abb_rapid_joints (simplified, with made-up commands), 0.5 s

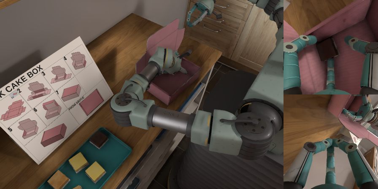R joints 77 70 -71 86 -71 88 85, 502 -321 1013, 14 80 -58, 10 58 81, 0, tips 0 -3 146, 2 7 147, -8 4 146. L joints 80 21 -89 108 -114 56 -113, 444 -117 909, 3 -67 -74, -100 4 -8, 69, tips 0 42 147, 37 -21 146, -37 -21 146. Torso joints 327. Base. Camera 103 619 1686, 37 -50 -78, -79 -61 1
T_ROB_R: MoveAbsJ [76.6,70.2,-70.6,86.4,-70.9,87.7,84.7], v10, fine, tool0;
T_ROB_R: g_MoveTo 0.0;
T_ROB_R: Set_thumb [0.0,-3.1,145.9];
T_ROB_R: Set_index [2.4,6.5,146.9];
T_ROB_R: Set_middle [-7.6,3.7,146.5];
T_ROB_L: MoveAbsJ [79.6,20.9,-88.8,107.7,-114.4,56.2,-112.7], v10, fine, tool0;
T_ROB_L: g_MoveTo 68.6;
T_ROB_L: Set_thumb [0.0,41.9,146.8];
T_ROB_L: Set_index [36.7,-21.5,146.3];
T_ROB_L: Set_middle [-36.9,-21.0,146.3];
Set_torso [327.2];
Set_base [0.0,0.0,0.0];

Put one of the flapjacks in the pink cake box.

T_ROB_R: MoveAbsJ [76.6,70.2,-70.6,86.3,-70.9,87.8,84.6], v10, fine, tool0;
T_ROB_R: g_MoveTo 33.4;
T_ROB_R: Set_thumb [0.0,19.8,129.9];
T_ROB_R: Set_index [-25.2,-14.9,120.1];
T_ROB_R: Set_middle [21.7,-12.3,121.8];
T_ROB_L: MoveAbsJ [87.8,22.1,-90.5,110.2,-110.8,64.9,-114.1], v80, fine, tool0;
T_ROB_L: g_MoveTo 71.5;
T_ROB_L: Set_thumb [0.0,43.1,146.8];
T_ROB_L: Set_index [37.7,-22.5,146.2];
T_ROB_L: Set_middle [-37.9,-22.0,146.3];
Set_base [-0.1,0.0,0.0];
